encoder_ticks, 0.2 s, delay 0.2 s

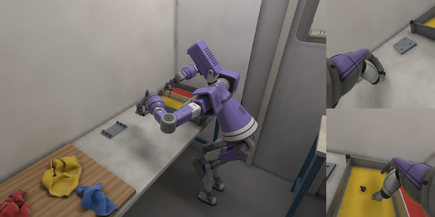R joints 129 38 -96 117 52 -85 111, 559 -78 918, 13 20 -97, 91 -42 4, 48, tips 15 4 124, 15 90 125, 6 44 74, -10 40 66. L joints 100 80 -59 119 69 -70 38, 503 323 931, -1 0 -100, -100 4 1, 11, tips 15 -34 124, 21 -60 125, 4 -59 126, -13 -54 122. Torso joints 330. Base. Camera -372 1278 1760, 50 -69 -52, -82 -57 -2
3518,2478,952,3374,2638,1086,3314,48,15,4,124,15,90,125,6,44,74,-10,40,66,3190,2959,1379,3407,2837,1250,2480,11,15,-34,124,21,-60,125,4,-59,126,-13,-54,122,330,0,0,2048

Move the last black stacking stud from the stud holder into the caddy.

3490,2413,960,3349,2600,1027,3506,31,15,14,124,15,77,125,7,44,75,-10,40,66,3194,2960,1383,3407,2841,1246,2479,0,16,-52,118,21,-49,121,4,-52,123,-13,-54,122,327,0,0,2048
